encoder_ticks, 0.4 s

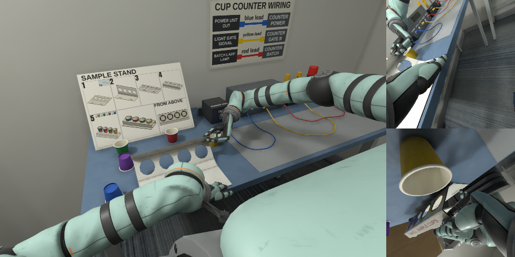R joints 85 38 -94 49 -42 105 -84, 542 -51 85, 0 100 -3, -84 -2 -54, 0, tips 13 35 104, 14 44 105, 6 37 53. L joints 47 45 -62 135 59 -85 71, 329 31 -4, -11 -5 -99, -69 72 4, 25, tips 46 -87 62, 22 -120 81, 4 -129 85. Torso joints 213. Base. Camera 53 185 444, 80 -31 -51, -38 -93 -4
3012,2476,974,2604,1565,3244,1096,0,13,35,104,14,44,105,6,37,53,2584,2556,1339,3579,2718,1086,2858,25,46,-87,62,22,-120,81,4,-129,85,213,0,0,2048

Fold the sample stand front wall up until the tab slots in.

3011,2538,989,2725,1580,3085,1051,0,16,60,91,18,22,92,5,37,53,2592,2552,1333,3565,2741,1074,2865,10,47,-88,63,22,-120,81,0,-118,96,213,0,0,2048
